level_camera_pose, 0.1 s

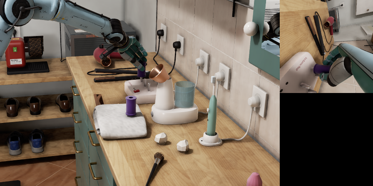R 6 566 1885, 65 74 17, -26 0 97, 28, tips 18 32 148, 24 78 150, 4 78 149, -15 72 145, -33 75 130. Camera 1517, 0 34 94, 100 -1 0
R501642721565574517474500597028t500500500i500500500m500500500r500500500l500500500

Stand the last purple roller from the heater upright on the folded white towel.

R500632717565574517475500597013t501515497i500490498m500495498l500501500
